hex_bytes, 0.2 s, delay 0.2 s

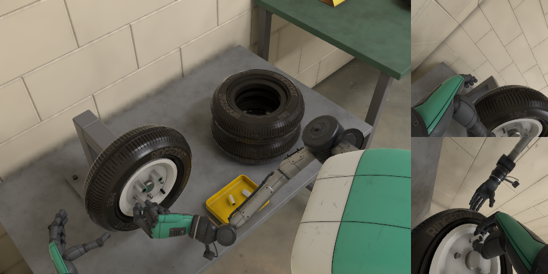R -192 953 634, -65 0 76, -75 -19 -64, 10, tips 15 34 124, 23 58 125, 6 59 126, -10 43 56, -22 42 51. L -329 934 576, 48 1 88, 88 -1 -48, 96, tips 15 21 118, 21 -115 119, 4 -115 120, -13 -116 117, -28 -113 96. Base. Camera 1208, -3 74 67, 100 4 0

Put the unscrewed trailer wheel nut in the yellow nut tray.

87B6B873989B8F3A39FFF7FD7E780680580C802805813800800800800800800800800800800800800800000800800800800800800800800800800800800800800800800800800
